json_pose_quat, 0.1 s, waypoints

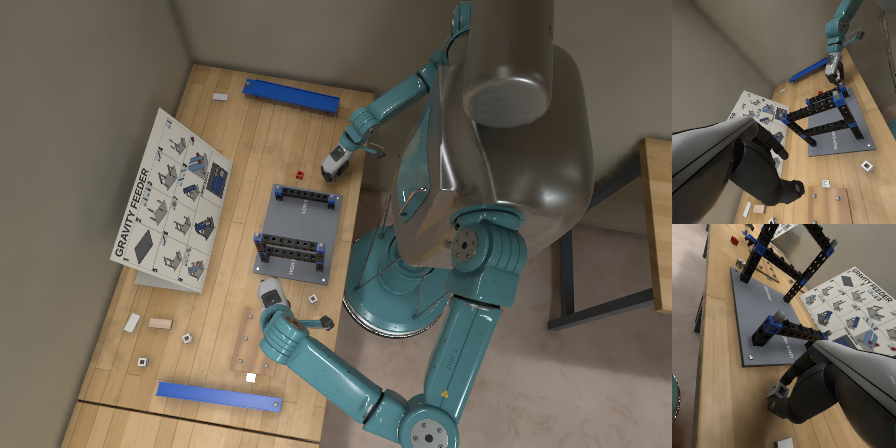R 297 -158 26, 0 -1 -100, 79 61 0, 7, tips 15 31 124, 15 61 126, 6 44 67. L 399 295 274, 0 0 -100, -50 87 0, 22, tips 15 -21 124, 16 -73 125, 6 -43 74. Base. Camera 301 484 1282, -2 -36 -93, -100 -8 5
{"right": {"position": [0.297, -0.158, 0.026], "rotation": [0.001, 0.441, 0.897, -0.003], "gripper": 0.007, "thumb": [0.015, 0.031, 0.124], "index": [0.015, 0.061, 0.126], "middle": [0.006, 0.044, 0.067]}, "left": {"position": [0.399, 0.295, 0.274], "rotation": [0.002, -0.257, 0.966, -0.001], "gripper": 0.022, "thumb": [0.015, -0.021, 0.124], "index": [0.016, -0.073, 0.125], "middle": [0.006, -0.043, 0.074]}, "base": [0.000, 0.000, 0.000]}

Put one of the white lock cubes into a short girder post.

{"right": {"position": [0.298, -0.152, 0.048], "rotation": [-0.001, 0.442, 0.897, 0.000], "gripper": 0.000, "thumb": [0.015, 0.040, 0.123], "index": [0.017, 0.053, 0.123], "middle": [0.006, 0.044, 0.065]}, "left": {"position": [0.400, 0.295, 0.274], "rotation": [-0.001, -0.260, 0.966, -0.003], "thumb": [0.016, -0.022, 0.125], "index": [0.015, -0.072, 0.125], "middle": [0.006, -0.044, 0.074]}}
